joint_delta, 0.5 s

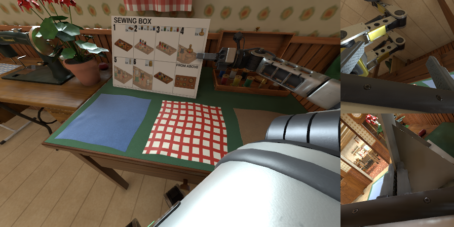R joints 131 108 -128 97 -14 48 -56, 440 -427 933, 75 66 -1, 57 -65 -50, 3. L joints 69 119 -51 134 133 -94 -81, 191 334 893, -8 -36 -93, 97 -23 0, 110. Torso joints 231. Base. Head -35 46. Camera 106 -46 1105, 57 -40 -72, -57 -82 0

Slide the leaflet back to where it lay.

R520493496423504592493501 L500500502499501498501500 T499 B500500500
